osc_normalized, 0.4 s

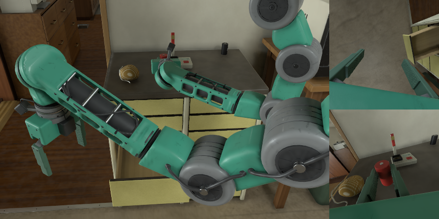R 262 -641 447, 1 -98 -17, -100 -1 0, 32. L 545 -38 468, 1 -8 -100, -58 -81 6, 104. Base. Camera 341 516 953, -6 -83 -55, -100 7 0

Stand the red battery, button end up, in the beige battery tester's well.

[-0.056, -0.148, -0.003, 0.000, 0.000, 0.000, 1.00, 0.000, 0.000, 0.000, 0.000, 0.000, 0.000, -1.00, 0.000, 0.000, 0.000]
